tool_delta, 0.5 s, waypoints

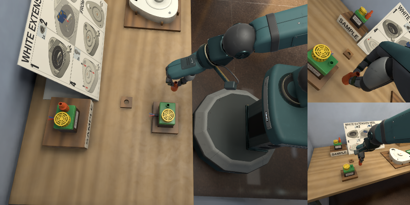R 114 631 271, 0 100 0, -100 0 -4, 0, tips 15 36 124, 16 58 125, 7 45 63. Camera 769, 7 95 31, 100 -7 0

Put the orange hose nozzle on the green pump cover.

R554517506500500488500t501510497i502491497m500500500
